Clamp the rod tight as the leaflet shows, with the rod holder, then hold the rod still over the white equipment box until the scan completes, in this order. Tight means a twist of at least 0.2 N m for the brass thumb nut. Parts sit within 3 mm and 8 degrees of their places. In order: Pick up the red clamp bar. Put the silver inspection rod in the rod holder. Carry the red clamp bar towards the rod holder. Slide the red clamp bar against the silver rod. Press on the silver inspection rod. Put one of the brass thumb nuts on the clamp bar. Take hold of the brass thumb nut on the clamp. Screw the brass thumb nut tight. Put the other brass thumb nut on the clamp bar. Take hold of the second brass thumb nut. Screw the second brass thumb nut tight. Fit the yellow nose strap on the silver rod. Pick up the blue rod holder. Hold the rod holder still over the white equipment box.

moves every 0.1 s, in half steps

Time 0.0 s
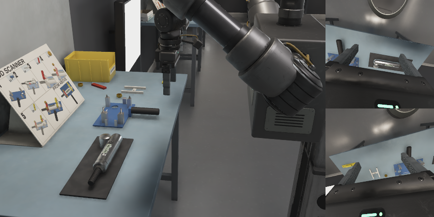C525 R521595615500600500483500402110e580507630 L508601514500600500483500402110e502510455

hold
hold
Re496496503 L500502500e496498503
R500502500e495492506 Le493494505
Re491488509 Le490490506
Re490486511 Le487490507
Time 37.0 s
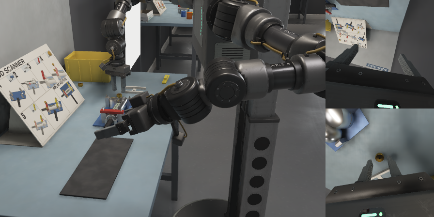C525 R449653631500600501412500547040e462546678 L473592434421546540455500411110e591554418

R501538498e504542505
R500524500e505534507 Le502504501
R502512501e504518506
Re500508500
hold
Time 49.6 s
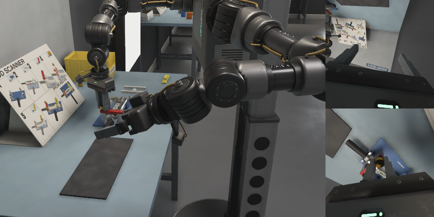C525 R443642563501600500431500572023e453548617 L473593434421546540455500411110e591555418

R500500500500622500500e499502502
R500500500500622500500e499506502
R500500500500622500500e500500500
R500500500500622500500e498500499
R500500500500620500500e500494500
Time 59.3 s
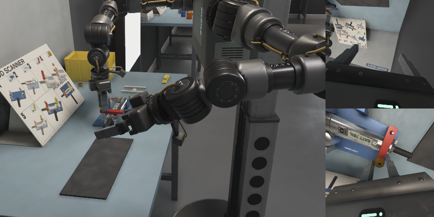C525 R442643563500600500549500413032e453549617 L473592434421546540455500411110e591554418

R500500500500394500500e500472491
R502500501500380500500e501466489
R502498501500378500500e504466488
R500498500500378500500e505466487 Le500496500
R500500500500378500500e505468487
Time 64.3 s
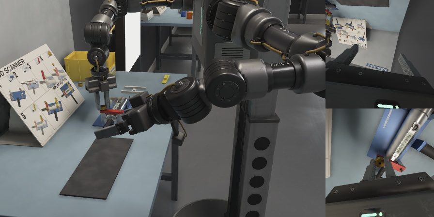C525 R442642563500600500591500541023e453548617 L473592434421546541455500411110e591553418

R503504499500620500500e500502496 Le502504501
R502504496500620500500e500504496
R502504496500622500500e500502496
R501502498500622500500e501502498 Le500498500
R502502496500622500500e501498494
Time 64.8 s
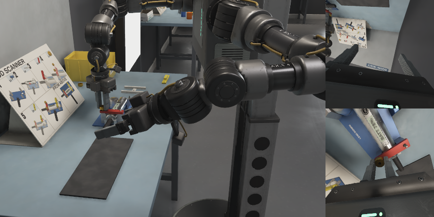C525 R442642563500600500581500442023e453548617 L473592434421546540455500411110e591555418

R502502496500622500500e501508498
R502502496500596500500e501512498
R501502498500550500500
hold
R501502498500502500500
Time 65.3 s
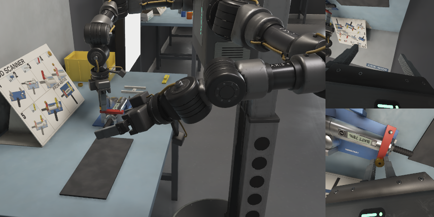C525 R442642563500600500539500408023e453550617 L473592434421546540455500411110e591554418

hold
R501502498500498500514
R501502498500498500509
hold
hold
R502500501500492500500
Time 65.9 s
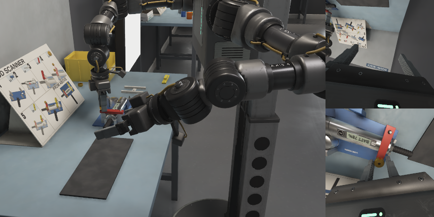C525 R442643562500600500539500408032e453550617 L473592434421546540455500411110e591554418

R502500501500452500500
R499500502500410500500
R500498500500384500500e498468490
R498498499500378500500e502464487
R500498500500378500500e501464489
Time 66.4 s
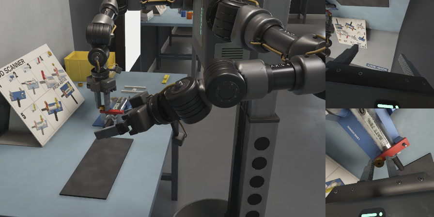C525 R443643562500600500590500457032e454545615 L473592434421546540455500411110e591555418

R499498502500378500500e504466488
R499500502500378500500e505466487
R502502501500378500500e506470483
R501498498500380500500
R500498500500378500500e503484495
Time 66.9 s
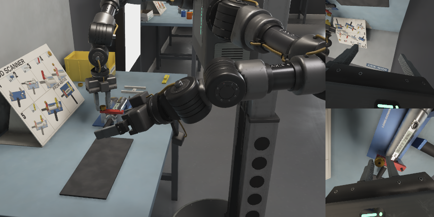C525 R443643562500600500582500557032e455537612 L473592434421546541455500411110e591554418

R500498500500378500500e500498500
R499500502500378500500e500498500
R499500502500380500500e501498498
R500498500500378500500e500500500
R502498501500378500500e500500500
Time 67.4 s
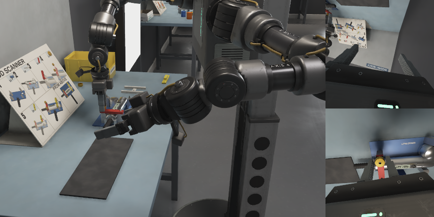C525 R443642563500600500490500599032e455536611 L473592434421546540455500411110e591555418

R500500500500380500500e500500500
R502502501500380500500e499504502
R500502500500380500500e499504502
R500500500500378500500e500500500
R500500500500378500500e500498500
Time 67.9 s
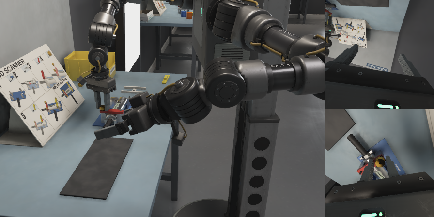C525 R443643563500600500409500541032e455537611 L473592434421546540455500411110e591555418

R502498501500378500500e500496500
R499498502500378500500e499498502
R499500502500378500500e499502502
R499498502500378500500e501496498
R500500500500378500500e501498498
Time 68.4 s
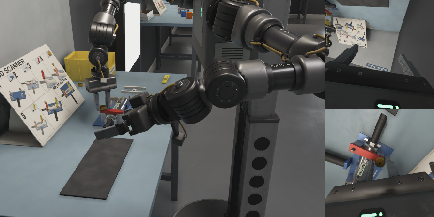C525 R443642563500600500420500440032e455536611 L473592434421546540455500411110e591554418

R500498500500386500468e503492495
R500500500501426498500
hold
hold
R500500500500508500500
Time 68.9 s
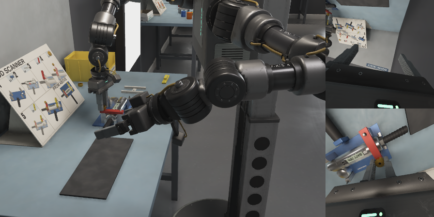C525 R442642563500600501463500407023e455535610 L473592434421546541455500411110e591555418

R500500500500550500500
R500500500500596500500
R500500500500622500500
R500500500500628500500
R502500501500628500500
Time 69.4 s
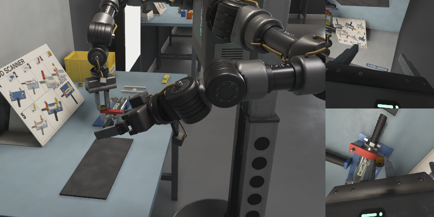C525 R442642563500600500409500459023e454541613 L473592434421546541455500411110e591555418

R502500501500630500500
R502500501500628500500
R502500501500628500500
R502500501500628500500e499514506
R502500501500628500500e499502502
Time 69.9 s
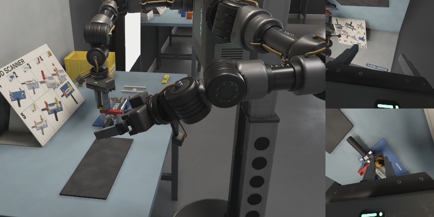C525 R442642563501600500424500565023e453548617 L473592434421546541455500411110e591554418

R504500500500628500500e498498499
R504500500500630500500e498500499
R504498500500628500500e499502502
R504498500500628500500e500498500
R503498499500628500500e500504500
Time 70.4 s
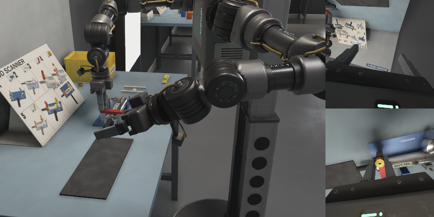C525 R442642563500600499525501597023e453548617 L473593434421546541455500411110e591554418

R503500499500628500500e499500497
R503500499500630500500e501502498
R504500497500628500500e501502498
R501498498500632500500e502494496
R500498500498632499500e500496500
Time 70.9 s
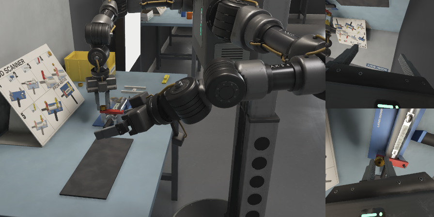C525 R442642562499600500598501522026e453548617 L473593434421546541455500411110e591554418

R502498501498632499500e500498500 Le500500500
R502500501500622500500e502504501
R502500501500580500500e500502500
R503500499500536500500 Le500500500
hold
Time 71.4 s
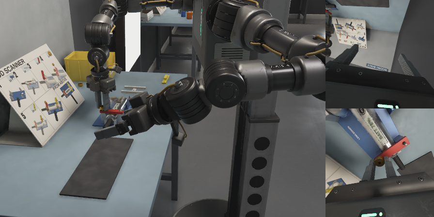C525 R442642563499600500583501445025e453548617 L473593434421546540455500411110e591555418

hold
hold
R503500499500500500514
R503500499500500500507
hold
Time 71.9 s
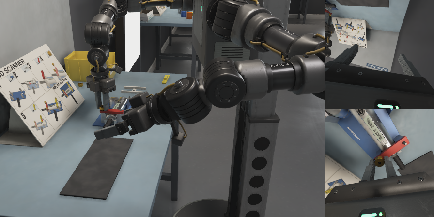C525 R442642563499600500583500444033e453548617 L473592434421546540455500411110e591554418

hold
R499490502
R499476502
R497458510500492500500e498462513 Le502500501
R498448526500478500500e498438521
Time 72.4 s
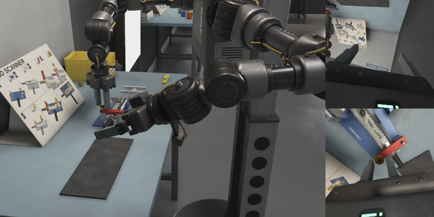C525 R442638563499600500584501446032e453544618 L473593434421546540455500411110e591554418

R493454557500456500508e496436552
R490476589501430498500e495452580
R487498614501412498500e497468597
R485502622501404498500e502468602
R486504623500400500500e507470600
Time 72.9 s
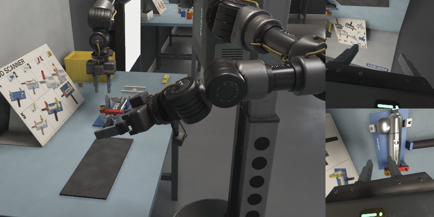C525 R440633585500600500600500503040e453533637 L473592434421546541455500411110e591555418

R489504622500398500500e513472598
R490506621500398500500e517476594
R490504621500400500500e521492600
R484504620500400500500e525508605
R477506616501400498500e527518597
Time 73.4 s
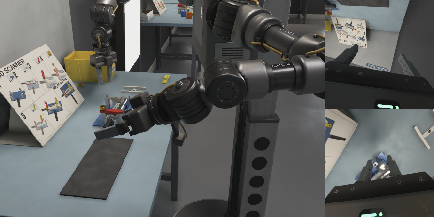C525 R437634615500600499561501579040e457529662 L473592434421545541455500411110e591554418

R464508610500398500500e526522581
R454506602500398500500e524516564
R446510598502398501500e518520548
R434514594502398501500
R421518588500400500500
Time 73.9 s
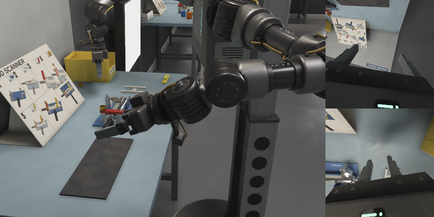C525 R425636641501600500478500598040e462534677 L473592434421545541455500411110e591554418

R413518579500402500500e490520484
R408516574501402503500e483530471
R406516573501400503500e479546458
R414518568499406502500e476558445
R428530558500422500500e474574433 Le500502500
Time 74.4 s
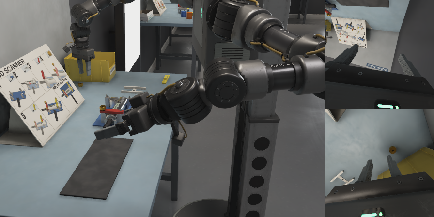C525 R403641661501600500413501548040e458543669 L473593434421546540455500411110e591554418

R447532538501444503500e479572435
R472538519502470501500e488566449
R489524503502490501500e497538471
R500516500502498501500e499520488
hold
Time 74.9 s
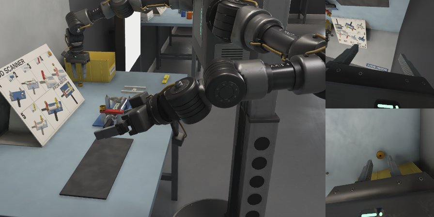C525 R396647666501600500403501524040e455556658 L473592434421546541455500411110e591554418

hold
R500502500
hold
hold
R498512499
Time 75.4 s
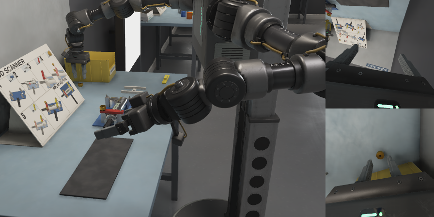C525 R396648666500600500403500525040e455556658 L473592434421546540455500411110e591553418

R496524498
R499542497498500499500
R497548496
R498544499
R498528499
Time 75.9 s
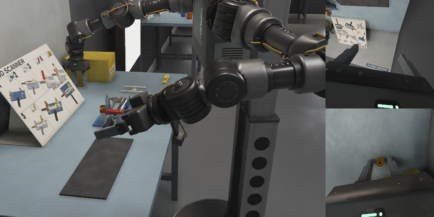C525 R395657666501600500403501525040e455566652 L473592434421546540455500411110e591553418

R500514500
R500504500
hold
R499500502500500500460
R500500500
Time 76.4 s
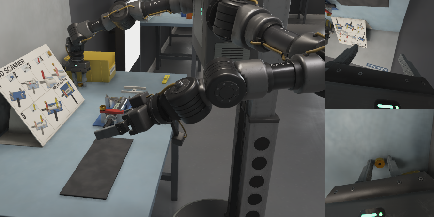C525 R395658666501600500403501525032e456568651 L473592434421546540455500411110e591553418

hold
hold
R500498500
R499488502
R499476502
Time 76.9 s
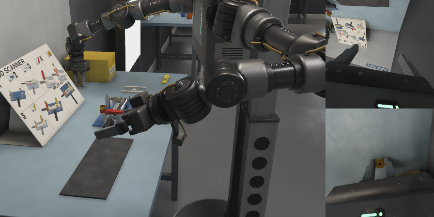C525 R395658666501600500403501525025e456567651 L473592434421546540455500411110e591553418

R499458502
R500448500
R499452502
R500470500
R500486500500500500500
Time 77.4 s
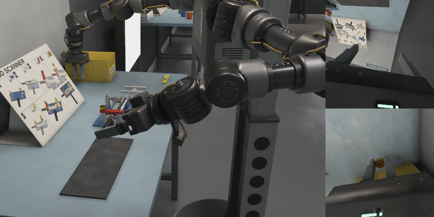C525 R395647666500600500403500524025e455557656 L473592434421546541455500411110e591553418

hold
hold
hold
R515498492500494500500
R530494481500488500500
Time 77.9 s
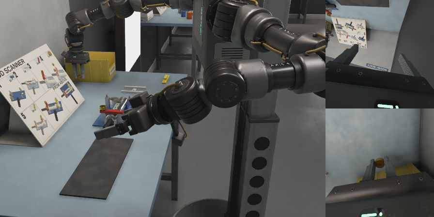C525 R396647665500600500402500522025e455555658 L473593434421546541455500411110e591553418

R554484465500476500500e522460585
R571474449498466499500e532460591
R587466435498458499500e533460584
R598466427498454499500e529460562 Le502498501
R598468418500452500500
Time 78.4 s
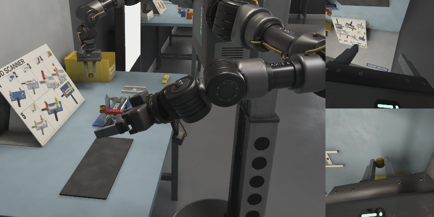C525 R416640650499600500401499490025e462545678 L473592435421545541455500411110e591554418

R600476414501450498500
R590478407499450497500e497470492
R580480400499450497500e486472470
R575486388499448497500e475480447
R570492381501450498500
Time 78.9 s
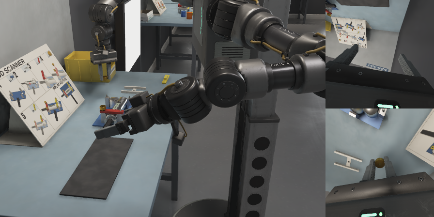C525 R436635625499600500414499448025e461538675 L473592434421546540455500411110e591554418

R560496373501450498500
R552496372499450497500
R547498373499452497500
R543502376500452500500
R541502375500452500500
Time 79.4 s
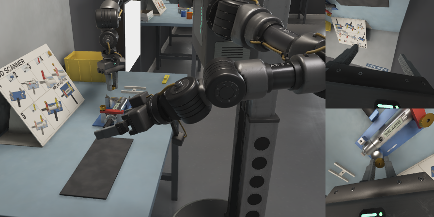C525 R449635593500600500444500417025e453538650 L473592434421546540455500411110e591554418

R544502374500454500500
R546498375500454500500e498494376
R544496383500454500500
R538496400498460499500
R529500421498468499500
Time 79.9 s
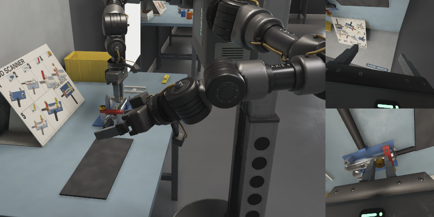C525 R459635565500600501478501402025e453538620 L473593434421546541455500411110e591554418

R517510450498480499500
R507518477499490502500
R501516494
hold
hold
hold
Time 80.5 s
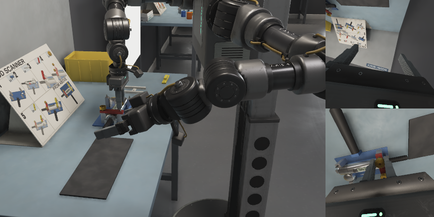C525 R460638560500600500485500401025e454540613 L473592434421546541455500411110e591554418

hold
hold
R501500503
hold
R501500503
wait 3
R500504500
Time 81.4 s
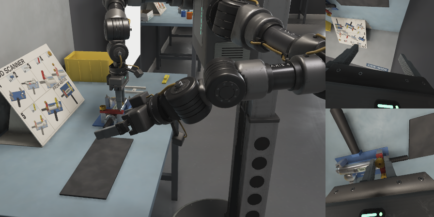C525 R460638560500600500485500401025e454540613 L473592434421546540455500411110e591554418

R500510500
R502514501
R500516500
R500514500
R500514500
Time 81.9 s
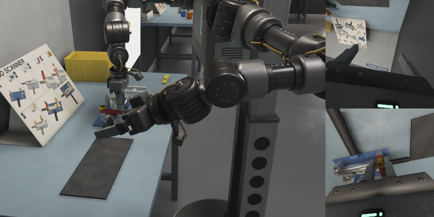C525 R461641560500600500485500401025e454542613 L473592434421546540455500411110e591554418

hold
hold
hold
R500502500498546499500
R499502497498594499500
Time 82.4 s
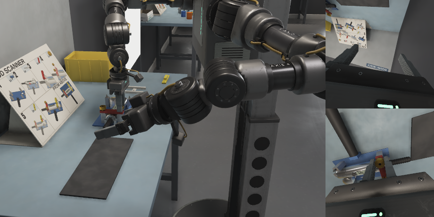C525 R461642560500600500476500403025e454544613 L473592434421546541455500411110e591554418

R499502497498620499500
R498502499500622500500
R498502499500622500500e499510502
R498502499500622500500e499502502 Le500500500
R498500499500622500500e499496497
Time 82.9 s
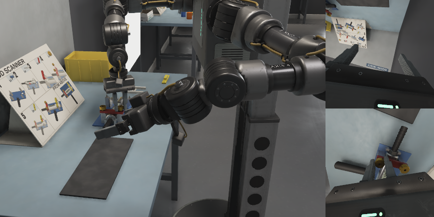C525 R460642560500600500404500473024e454548614 L473593434421546540455500411110e591555418

R498500499500622500500e500502500
R498500499500620500500e501500498
R497500501500622500500e500498500 Le500496500
R497500501499622502500e499504502
R499500502499620502500e499498502
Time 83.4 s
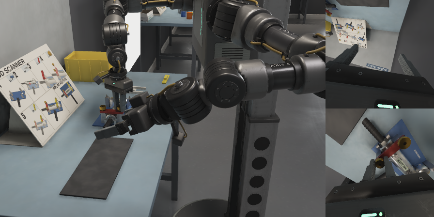C525 R460642560500600500430500571023e454548615 L473593434421546540455500411110e591554418

R499500502500620500500e500498500
R501500503500620500500e499494497
R502500501500622500500e500502500
R502500501500622500500e500498500
R502500501500622500500e500500500
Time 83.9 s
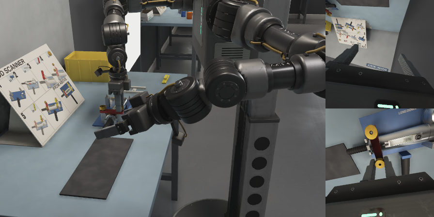C525 R459642560500600500526500596023e454548615 L473592434421546540455500411110e591553418

R502500501500622500500e499496497
R502500501500622500500e500498500
R503500499500620500500e500502500
R503500499500620500500e501498498 Le498500499
R503500499500622500500e500504500
